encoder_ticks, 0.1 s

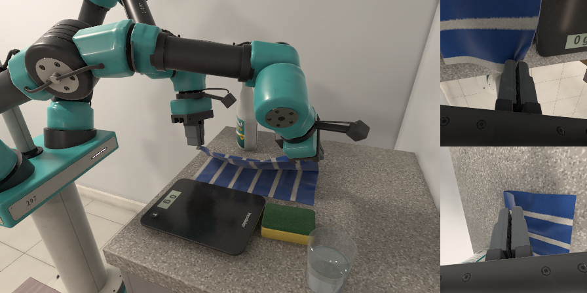R joints -12 66 38 11 53 6, 894 -52 107, 35 53 -77, 5 -83 -55, 2. L joints -28 42 101 -16 36 21, 618 -29 95, 12 -23 -97, -34 -92 17, 2. Camera 863 -576 390, -28 84 -47, 95 30 -4
1917,2801,2481,2175,2649,2121,2,1727,2526,3192,1865,2454,2285,2

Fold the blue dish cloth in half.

1896,2783,2466,2166,2673,2156,0,1730,2484,3172,1899,2517,2244,0
